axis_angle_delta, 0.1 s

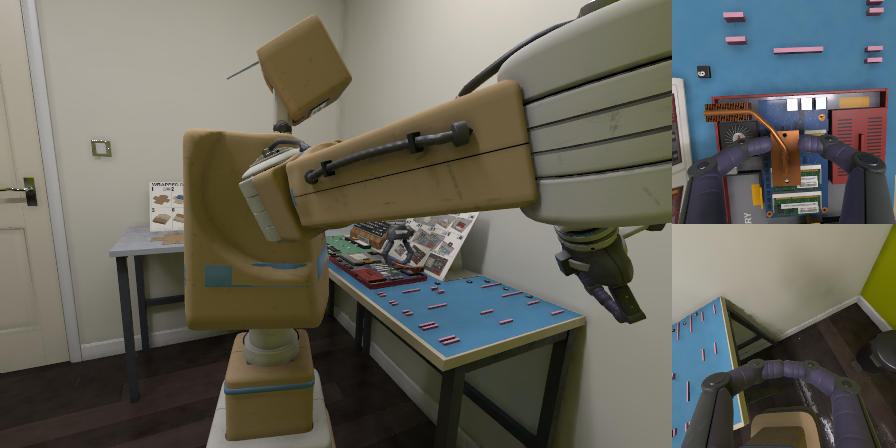R 489 -319 213, 62 16 -77, -15 -93 -32, 0, tips 0 -6 129, 0 4 129. L 445 351 50, 1 -20 -98, -97 -25 4, 25, tips 0 22 130, 0 -20 131. Base. Camera 19 -653 400, 18 97 -19, 98 -18 4

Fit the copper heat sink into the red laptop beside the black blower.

right position: 0.0 0.0 0.0; thumb: 0.0 1.6 -1.2; index: 0.0 -2.4 -2.0
left position: 0.0 0.0 -0.1; rotation: -0.99 0.14 0.00 0.5; gripper: 1.1; thumb: 0.0 -0.7 -0.3; index: 0.0 1.3 -0.6
base: 0.0 0.0 0.0
